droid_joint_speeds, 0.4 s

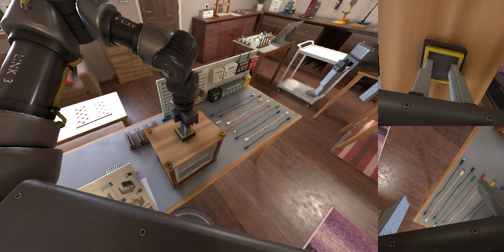R joints 142 33 -132 89 -85 42 132, 520 -361 1232, 0 0 -100, 0 100 0, 110. L joints 119 14 -110 119 -65 18 -31, 435 99 1052, 0 0 -100, -70 -71 0, 27. Torso joints 762. Base. Head 12 50. Camera 125 16 1453, 63 13 -77, 21 -98 0

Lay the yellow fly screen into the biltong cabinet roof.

[0.00, 0.00, 0.00, 0.01, 0.00, 0.00, 0.00, 0.00, -0.01, 0.00, 0.00, 0.01, 0.00, -0.01, 0.01, 0.73, 0.000, 0.000, 0.000, 0.000, 0.00, 0.00]
